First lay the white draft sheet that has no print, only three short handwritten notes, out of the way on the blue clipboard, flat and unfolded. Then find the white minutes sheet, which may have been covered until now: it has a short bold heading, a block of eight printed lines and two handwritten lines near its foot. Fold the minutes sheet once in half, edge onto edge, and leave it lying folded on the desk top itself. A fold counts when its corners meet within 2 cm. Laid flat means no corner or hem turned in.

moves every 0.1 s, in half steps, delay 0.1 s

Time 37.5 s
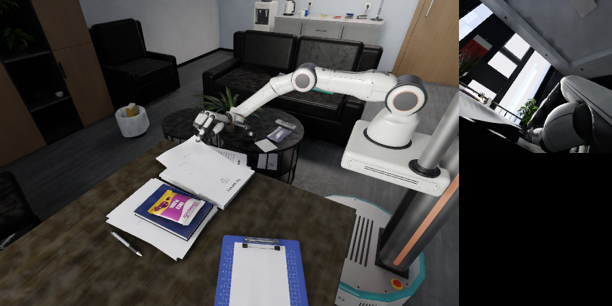C537 R463654480445546431466412467000t521557677i524576679m507562605r486557594l469556584e577589499

Rt501514495i502485495m501500499r500500499l501500499
Rt503528489i504471489m501500496r500500496l501500496
Rt504540482i506461481m501500495
Rt504542482m501500495r500500496l501501496
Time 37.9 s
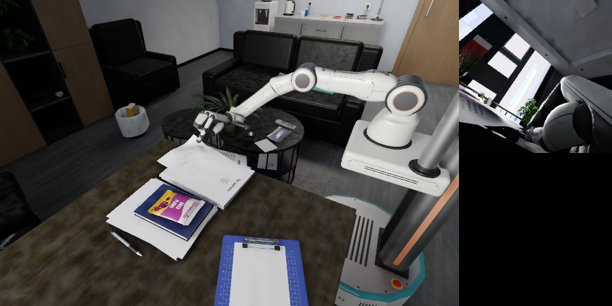C537 R463654480445546431466412467000t522557678i525572678m509562603r486557591l470556582e577589499

Rt504541482i507463482m500500495r500500496l501501496
Rm500500496r500501496
Ri507462481m500500496r500501496l500501497
Rm500500496r500501496l500501497
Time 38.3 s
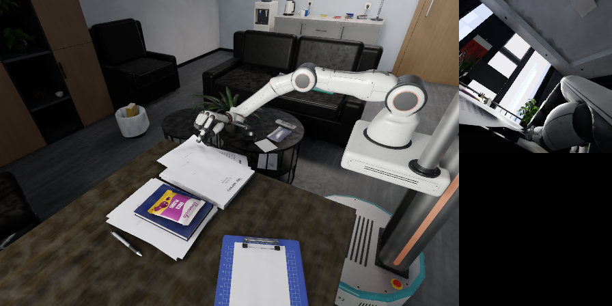C537 R463654480445546431467412467000t521558678i524573678m509562597r486557586l470557578e577590499

Rm500500496r500501496l500501497
Rm500500496r500501496l500501497
Rm500501496
R502480500r499502498l500501498
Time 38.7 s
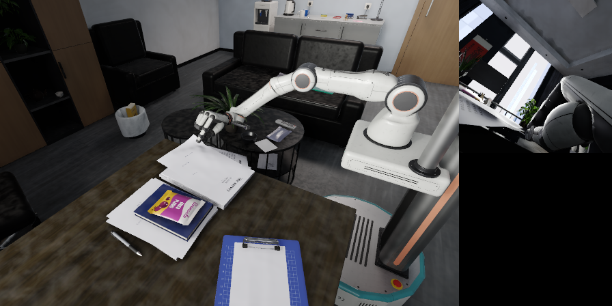C537 R463654480445546431467412467000t521558678i524573679m509562592r486558581l469559574e577590499

R502450500502498500500m500502498
R500424502504496499500r499502499
R502420502504496497500r500502499
R502420500502496498500
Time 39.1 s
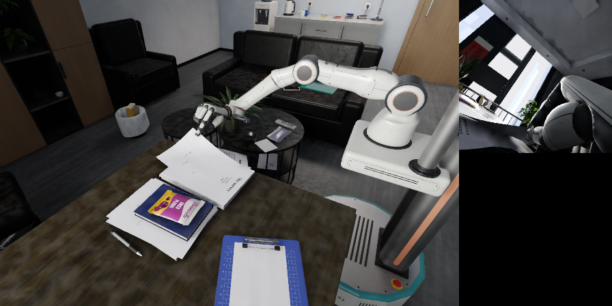C537 R463643480446548431467412466000t521558677i524573679m509564589r485560580l469559572e577582499

R502420500502496498500
R504420497502496498500
R507416492502496498500
R513412485499500494500
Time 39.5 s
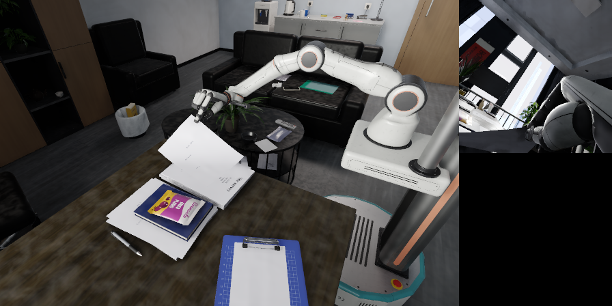C537 R464626479448549430466413464000t521559677i524574679m509564589r486561579l469559572e579568498

R518406478496510491500
R522400469495516487500
R527396462495516485500
R529398461495516485500
